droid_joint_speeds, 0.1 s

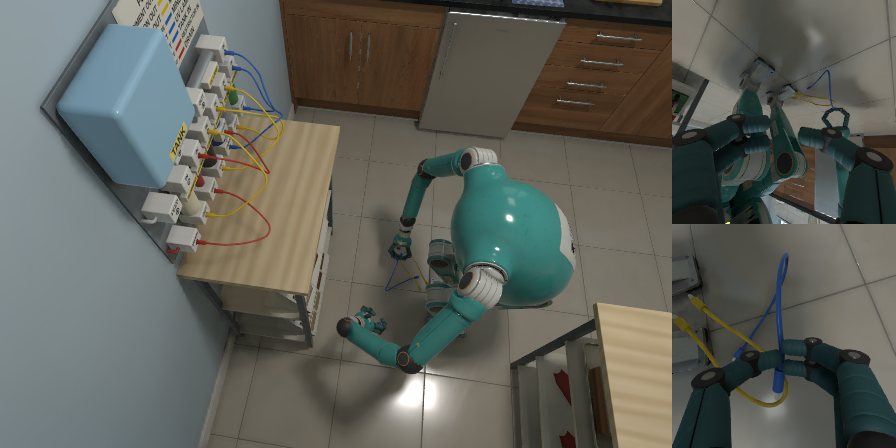R joints 60 41 -98 59 3 6 127, 297 -172 145, 5 49 -87, 97 -22 -7, 0, tips 0 -11 131, 12 5 132, -12 5 131. L joints 63 53 -52 72 -79 80 -25, 377 211 361, -54 -46 -71, 71 -70 -9, 26, tips 0 22 129, 12 -21 130, -12 -21 130. Torso joints 201. Base. Camera 475 748 2109, 7 -48 -88, -99 -15 0

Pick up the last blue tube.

[0.38, 0.15, -0.36, 0.51, 0.13, -0.34, 0.16, 1.00, 0.000, 0.000, 0.000, 0.000, 0.000, 0.000, 0.000, 0.000, 0.000, 0.00, 0.00, 0.00, 0.00, 0.00, 0.00, 0.00, 0.79, 0.000, 0.000, 0.000, 0.000, 0.000, 0.000, 0.000, 0.000, 0.000, 0.000, 0.000, 0.000, 0.00]
